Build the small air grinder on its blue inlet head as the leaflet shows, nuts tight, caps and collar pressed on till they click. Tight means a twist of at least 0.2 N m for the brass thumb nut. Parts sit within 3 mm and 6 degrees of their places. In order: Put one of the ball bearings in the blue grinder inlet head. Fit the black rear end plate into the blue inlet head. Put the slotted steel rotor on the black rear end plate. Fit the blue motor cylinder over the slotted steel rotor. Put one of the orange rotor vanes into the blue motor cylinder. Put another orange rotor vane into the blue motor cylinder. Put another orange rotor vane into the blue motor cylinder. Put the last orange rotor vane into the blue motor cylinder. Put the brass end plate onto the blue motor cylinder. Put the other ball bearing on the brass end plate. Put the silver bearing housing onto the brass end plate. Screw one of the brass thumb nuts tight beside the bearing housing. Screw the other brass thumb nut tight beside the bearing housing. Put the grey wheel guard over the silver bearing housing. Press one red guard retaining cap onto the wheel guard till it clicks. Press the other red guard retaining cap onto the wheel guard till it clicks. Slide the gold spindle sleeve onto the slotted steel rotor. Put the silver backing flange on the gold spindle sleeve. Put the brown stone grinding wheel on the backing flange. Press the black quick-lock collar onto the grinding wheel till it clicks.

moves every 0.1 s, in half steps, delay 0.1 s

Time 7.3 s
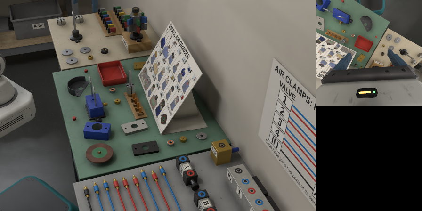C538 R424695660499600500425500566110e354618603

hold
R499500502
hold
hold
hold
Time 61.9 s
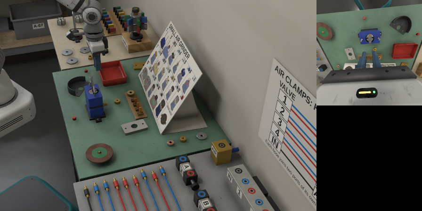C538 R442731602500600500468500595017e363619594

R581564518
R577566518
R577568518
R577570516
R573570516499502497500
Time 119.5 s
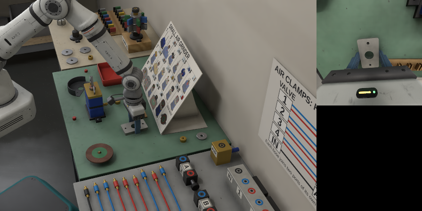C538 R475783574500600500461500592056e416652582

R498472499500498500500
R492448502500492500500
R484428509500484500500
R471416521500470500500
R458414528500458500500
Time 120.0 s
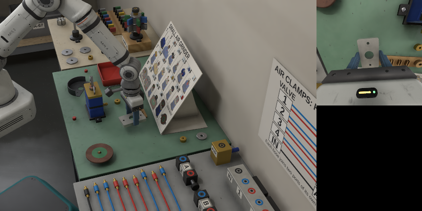C538 R473770576500600500453500588056e410646583

R449416532500448500500
R443420535500444500500
R440424536499440502500
R438428540499438502500
R438430540499436502500
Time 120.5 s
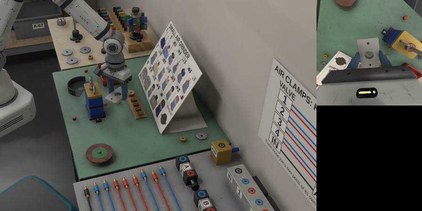C538 R458749585500600499416501554056e390630588

R436430541500434500500
R436430541502434501500
R435432542501434503500
R435440542499432502500
R436456541500436500500
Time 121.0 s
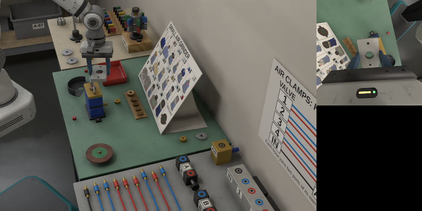C538 R441731596500600500400500495056e366620592

R456500527500458500500
R483542511502480501500
R498552504501494503500
R500536500
R497514501
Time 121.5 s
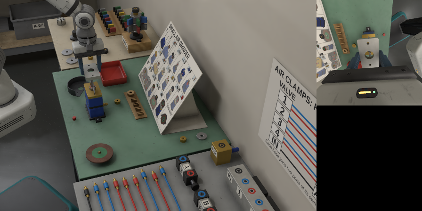C538 R433735600499600500405499469056e360618593

hold
hold
hold
R500500500
R503504499
R503508499
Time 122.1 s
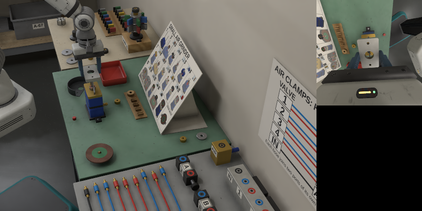C538 R433736600500600500405500469056e361619593

R500510500
R498510499
R500510500
R500510500
R500510500
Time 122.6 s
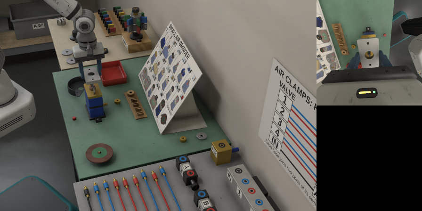C538 R433739600500600500405500469056e363619594

R500510500
R500510500
R500508500
R500506500
R500506500
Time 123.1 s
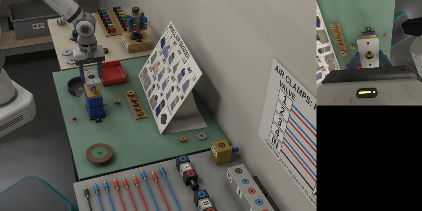C538 R433742600500600500405500469056e365620594

R500506500
R500506500
R500506500
R500506500
R500506500
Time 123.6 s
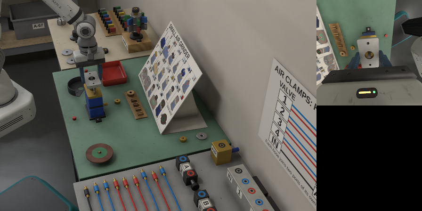C538 R433744600500600500405500469056e367620594

R500508500
R501510498
R501510498
R501510498
R501510498
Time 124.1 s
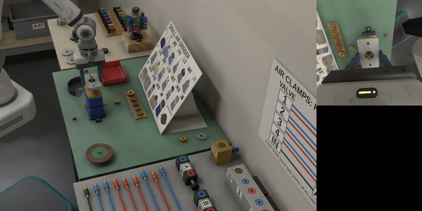C538 R433747600500600500405500469056e369621594

R501512498
R501510498
R501510498
R501510498
R501510498
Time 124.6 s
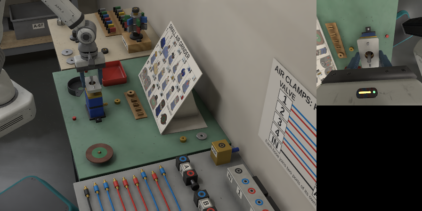C538 R433750600500600500405500469056e371622594

R501510498
R501510498
R501510498
R501506498
R501504498
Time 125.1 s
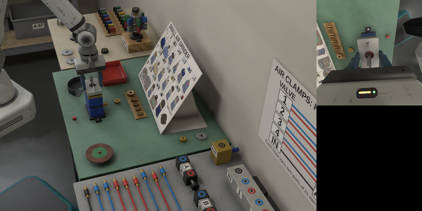C538 R433753600500600500405500469056e374622595

hold
R501502498
hold
R501500498498500499515
R501500498498500499510
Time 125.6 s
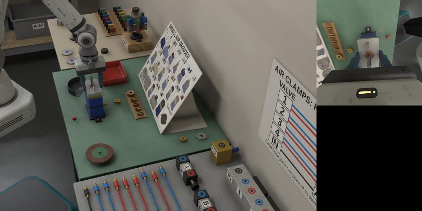C538 R433754600500600500405500469056e375623595

hold
hold
hold
hold
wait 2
R500488500
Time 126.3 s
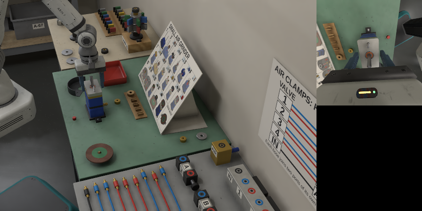C538 R433754600500600500405500469066e375623595

R500474500
R498448499
R499428502500498500500
R506412506500490500500
R513410509500480500476
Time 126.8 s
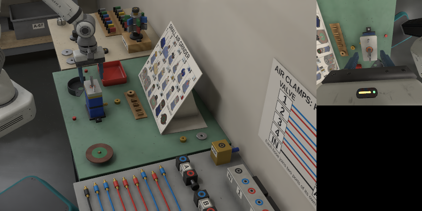C538 R433741601500600500406500467066e366620594

R530436520500460500500
R543470530500442500500
R551508536501434503500
R551532536500432500500
R551550536500432500500
